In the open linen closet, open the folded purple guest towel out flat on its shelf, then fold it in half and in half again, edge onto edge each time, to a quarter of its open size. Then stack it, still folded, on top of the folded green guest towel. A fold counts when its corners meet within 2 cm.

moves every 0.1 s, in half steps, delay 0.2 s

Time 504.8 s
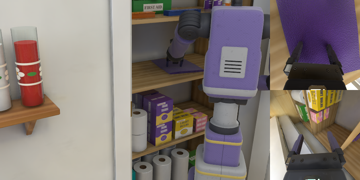C520 R599637603486581556457444571068e646597539 L560616671502582558600500497068e549578589

L470504444497488501500
L470504444497488501500
L470502444497488501500
L470502444497488501500
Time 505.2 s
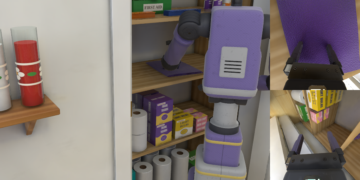C520 R598637603486581556457444570068e646597539 L553616660497582557600499506068e542585580

L469504446496488502500
L471502447496488502500
L472502445497488501500
L470504444497488501500
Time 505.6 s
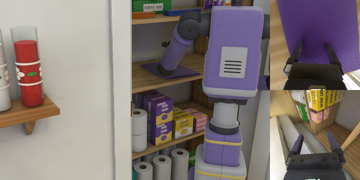C520 R598637603486581556457444570068e646597539 L546616649492583555599500515068e537590571

L472502445497490501500
L476502453497490501500
L481502463497492501500
L488504478
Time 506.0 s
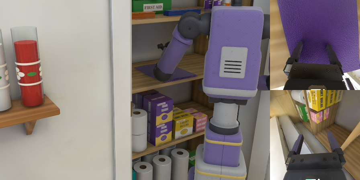C520 R598637603486581556457444570068e646597539 L540616638488583554597499523068e532592561

hold
hold
L502486497497498501500
L504470498494498501500
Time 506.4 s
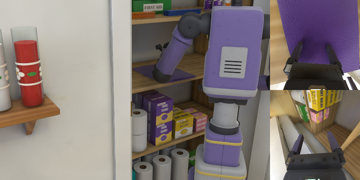C520 R598637603486581556457444570068e646597539 L538616634487583553597499525068e531593557

L512468503491500499500
L521472512489498498500
L534480525488494497500
L547488538484490494500
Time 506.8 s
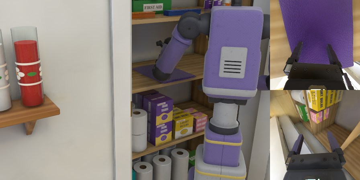C520 R598637603486581556457444570068e646597539 L540611635487586549597500526068e531592561

L562492551481484492500
L573492561479480491500
L571494560481480492500
L560494547483484493500
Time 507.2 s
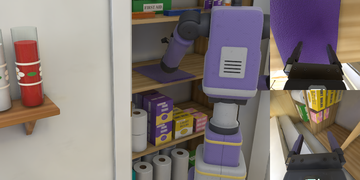C520 R598637603486581556457444571068e647597539 L551609646487593535593500536068e541588576

L535494523
L511496505499498497500
hold
hold
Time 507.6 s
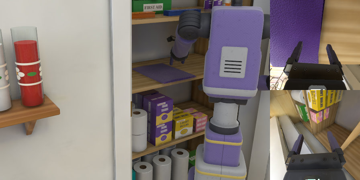C520 R599637603486581556457444570068e646597539 L562608655487596524590501544068e553577590

hold
hold
L497522498495498504500
L491546499489498505500
L494540498
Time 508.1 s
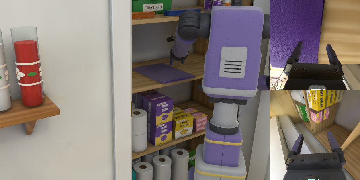C520 R598637603486581556457444571068e646597539 L561608655488596524590500545068e554577590

L498524496
L501512496
L501502496500500500487
hold
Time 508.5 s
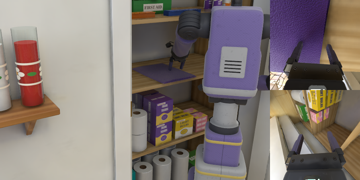C520 R598637603486581556457444570068e646597539 L560617655486597520589504545068e555576591

L501502496500500500476
hold
L502502497499500502500
L502502497499500502490
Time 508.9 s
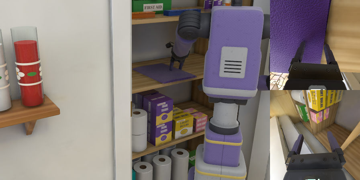C520 R598637603486581556457444570068e646597539 L560617655485597519589505545054e555576591

L502500497500500500490
L501500496501500498492
hold
hold
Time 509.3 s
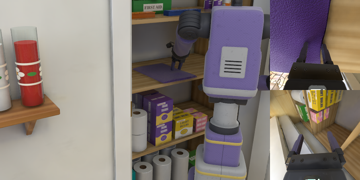C520 R599637603486581556457444571068e646597539 L560617655484597519589506545038e555575591

hold
L498502496500500500490
hold
hold
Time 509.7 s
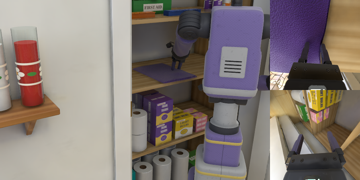C520 R599637603486581556457444570068e646597539 L560617655484597519589505545032e555576591

hold
L499500494500498500490
L499500494500498500490
L498502496500500500493
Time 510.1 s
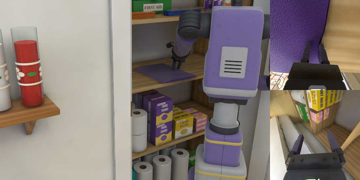C520 R599637603486581556457444570068e646597539 L560617655484597519589505545018e555576591

hold
L499500494500500500493
L499500497500500500504
hold
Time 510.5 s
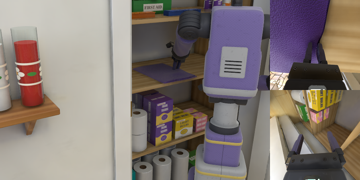C520 R599637603486581556457444570068e646597539 L560617655484597519589505545013e555576591

L499502494
L499502494500500500490
hold
hold
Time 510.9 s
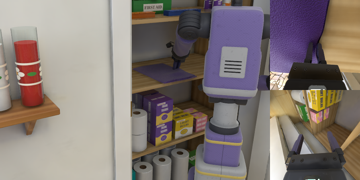C520 R598637603486581556457444570068e646597539 L560617655484597519589505545012e555576591

L499502494500500500495
hold
hold
L499502494
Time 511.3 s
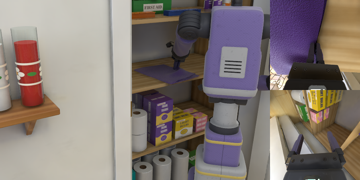C520 R598637603486581556457444570068e646597539 L560616655484597520589505545004e555575591

L496486492
L489470491500500500490
L488462489
L491462489
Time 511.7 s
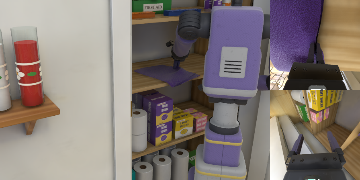C520 R598637603486581556457444571068e646597539 L559614655484597519589505545004e555576591

L494476491
L499492494
hold
hold
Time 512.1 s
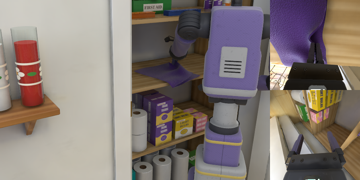C520 R598637603486581556457444570068e646597538 L557608654484597520589505545003e552576591

hold
hold
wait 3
L495488489509498508500
L488476482520496516500
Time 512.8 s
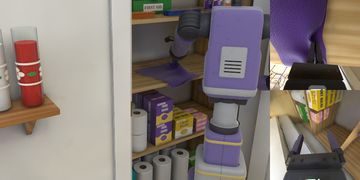C520 R598637603486581556457444570068e646597538 L557608654484597519589505545003e553576591

L481468475529494522500
L470460470534494525500
L460454471535494526500
L454450472535494526500
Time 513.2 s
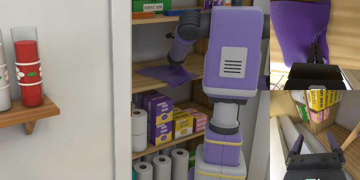C520 R598637603486581556457444570068e646597538 L554603650471589535587508549003e549581586

L445444470537496524500
L435442468536496522500
L426448467532498517500
L421456467527498513500e430496450
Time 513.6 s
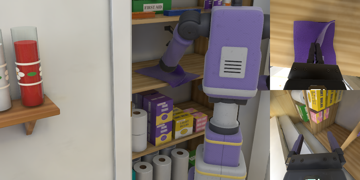C520 R598637603486581556457444570068e646597539 L542591644456569557583509555003e539587577

L419466467522498510500
L416476468518500505500
L417486466512502501500
L420498465503504495500
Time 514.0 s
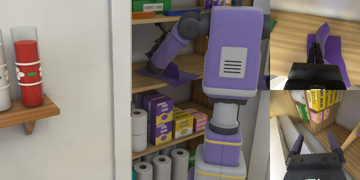C520 R598637603486581556457444570068e647597539 L524583637450554568583505556003e524586565

L421514464492506487500
L423528460482508483500
L429538455478508478500
L434544451476508474500
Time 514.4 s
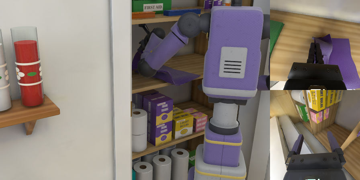C520 R598637603486581556457444570068e647597539 L509584631456556570585500553003e515584550

L440554450473508472500
L447560450470508470500
L458556455473506472500
L468550462481506478500
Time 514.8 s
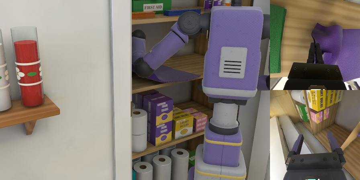C520 R598637603486581556457444570068e647597539 L492596619476577559588492547003e511581541

L477546466485506483500
L482542469488504485500
L490534476492502490500
L497524483497500493500
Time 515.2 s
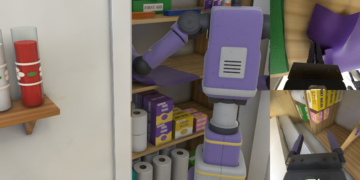C520 R598637603486581556457444570068e647597539 L485608612492588547588484544003e509579539

L499510490498500496500
hold
hold
hold
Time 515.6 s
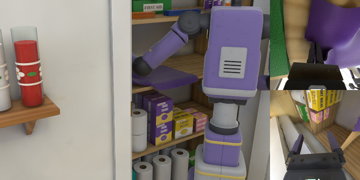C520 R598637603486581556457444570068e647597539 L483613609497589545588481544003e510579538

hold
L505500482
L506500466
L507500461
L506500466500500500528
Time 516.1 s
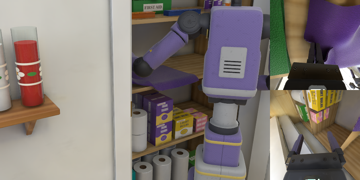C520 R598637603486581556457444571068e647597539 L484613607497589545588481544003e510579537

L504500479
hold
hold
L502498497
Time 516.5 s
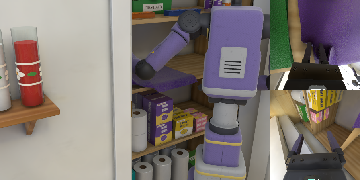C520 R598637603486581556457444570068e647597539 L484613601496589545588481545027e512580531

hold
L502494497502500501511
L499474497503500507500
L499452497505498511517
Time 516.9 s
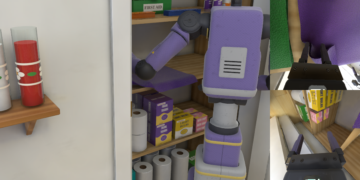C520 R598637603486581556457444570068e647597539 L484613601496589545588481544031e512580531

L501448498504496512500
L503456499499492512496
L516470508499490509500
L535484519496488507485
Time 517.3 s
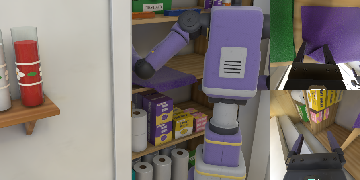C520 R598637603486581556457444570068e647597539 L484604601488588546588487546048e512579530

L557494531493484503500
L571496538491484499487
L571496538491484496500
L560498533492486497500
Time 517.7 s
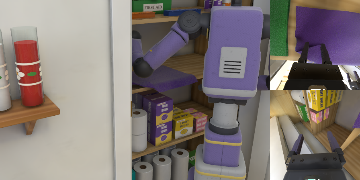C520 R598637603486581556457444570068e647597539 L494601606480589541582493556026e510579534

L537498517
hold
L502498497499500497500
hold
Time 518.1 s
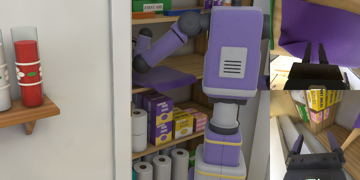C520 R598637603486581556457444571068e647597539 L504601612478591535578495563020e509579544

hold
hold
R501494498 Le496492499
R501488498e501488506 L502500497e499488497
R502480497e502478508 Le503486495
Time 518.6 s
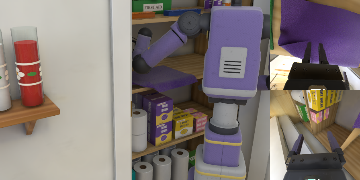C520 R598637603486581556457444571068e647597539 L504601612479591534577494563020e509579544

R502474497e501472506 Le506482494
R501470498e501466506 Le506478494
R501466498e500462507 Le507474493
R502462497e499460504 Le509472494
